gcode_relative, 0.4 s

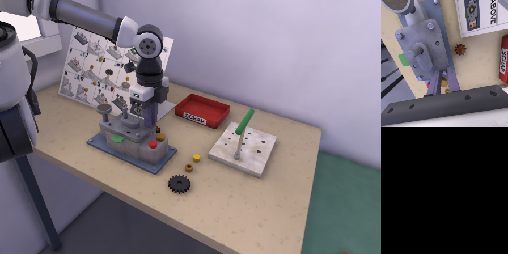R 622 20 99, 0 0 -100, 100 -2 0, 16. Base. Camera 124 -336 517, 74 34 -58, 46 -88 7

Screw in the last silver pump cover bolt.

G91 G1 X0.0 Y0.2 Z0.0 A0.0 B0.0 C0.4 S0.2
